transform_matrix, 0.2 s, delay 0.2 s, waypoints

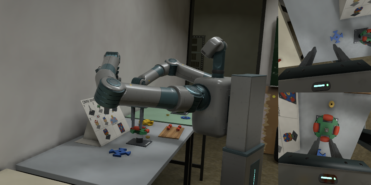R 475 163 121, 0 0 -100, -94 -35 0, 39. L 400 444 263, 0 0 -100, 34 -94 0, 75. Base. Camera -627 1360 540, 67 -73 -13, -73 -68 4
right matrix: 0.349 -0.937 -0.002 0.475 -0.937 -0.349 -0.002 0.163 0.001 0.003 -1.000 0.121; gripper: 0.039
left matrix: 0.939 0.345 0.000 0.400 0.345 -0.939 -0.003 0.444 -0.001 0.003 -1.000 0.263; gripper: 0.075
base: 0.000 0.000 0.000

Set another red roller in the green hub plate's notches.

right matrix: 0.350 -0.937 -0.003 0.473 -0.937 -0.350 -0.002 0.167 0.001 0.003 -1.000 0.121; gripper: 0.029
left matrix: 0.939 0.344 0.001 0.400 0.344 -0.939 0.000 0.444 0.001 0.001 -1.000 0.263
base: 0.000 0.000 -0.001
